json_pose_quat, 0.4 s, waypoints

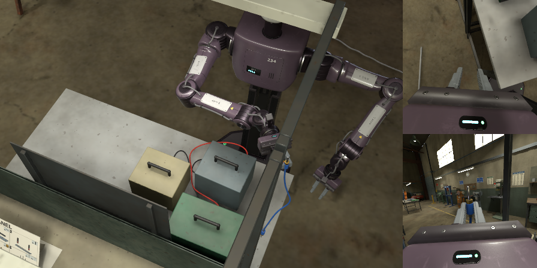R 629 218 655, 78 59 19, 60 -80 0, 17. L 432 386 155, 37 -17 -91, -42 -91 0, 35. Base. Camera 1442 221 2046, -50 -19 -85, -36 93 0
{"right": {"position": [0.629, 0.218, 0.655], "rotation": [0.246, -0.604, -0.201, -0.731], "gripper": 0.017}, "left": {"position": [0.432, 0.386, 0.155], "rotation": [0.047, 0.955, -0.210, 0.203], "gripper": 0.035}, "base": [0.000, 0.000, 0.000]}

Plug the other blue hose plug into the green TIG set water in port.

{"right": {"rotation": [0.245, -0.605, -0.205, -0.729], "gripper": 0.000}, "left": {"position": [0.432, 0.387, 0.156]}, "base": [0.001, 0.000, 0.000]}
